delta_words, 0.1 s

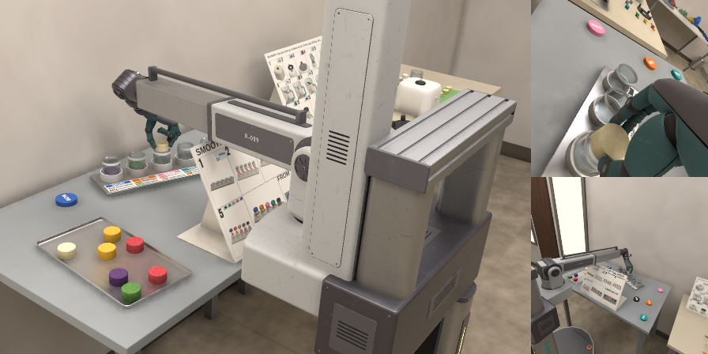R -260 818 1888, 0 100 0, 88 0 48, 35, tips 15 19 122, 24 69 123, 7 68 122, -8 29 64, -17 31 57. Base. Camera 914, 3 44 90, 100 -6 0

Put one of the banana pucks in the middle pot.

R down 4 close 15t501509499i500494499m500497499r500500498l501500501 B500500500
